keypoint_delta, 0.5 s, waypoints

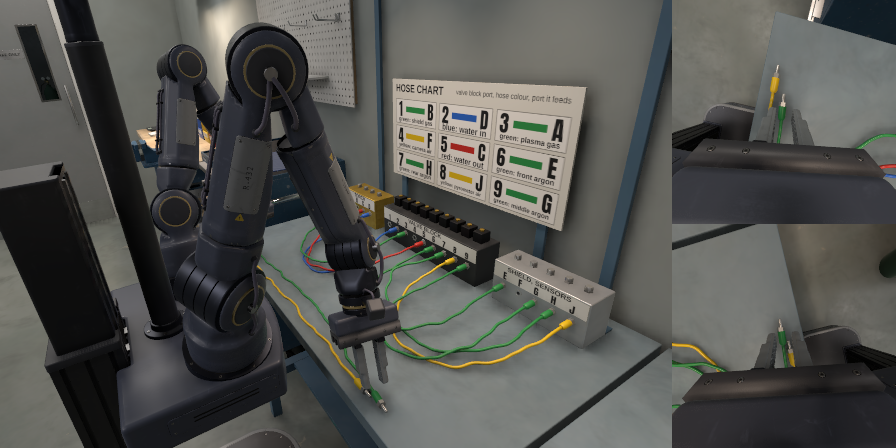R 28 520 516, 11 94 -32, -94 -1 -34, 22. L -293 519 1114, -21 94 27, 78 0 62, 22. Base. Camera 575, -3 41 91, 100 7 0

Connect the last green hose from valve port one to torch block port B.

R506540495504499503505500500 L526524516457503468458484471 B500500500
